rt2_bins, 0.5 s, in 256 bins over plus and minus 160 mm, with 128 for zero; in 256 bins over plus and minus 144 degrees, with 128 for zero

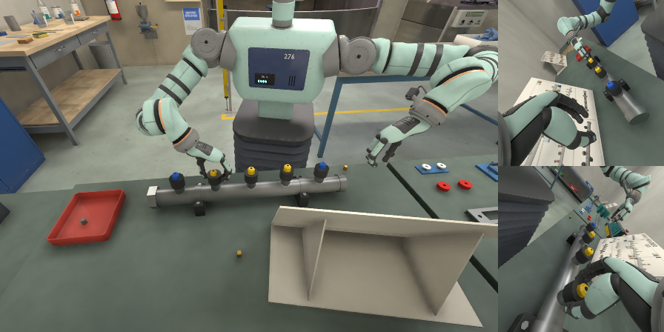R 440 -125 110, 1 0 -100, -4 100 0, 37, tips 12 14 105, 20 64 106, 6 64 106. L 394 278 190, 0 0 -100, -50 87 0, 25, tips 13 -21 105, 20 -58 106, 6 -58 106. Base. Camera 860 44 528, -75 -13 -65, -18 98 0

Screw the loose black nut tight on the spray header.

0 129 128 127 128 128 181 107 128 128 128 128 129 128 127 129 128 128 128 128 128 128 128 178 128 128 128 128 128 128 128 128 128 128 128 128
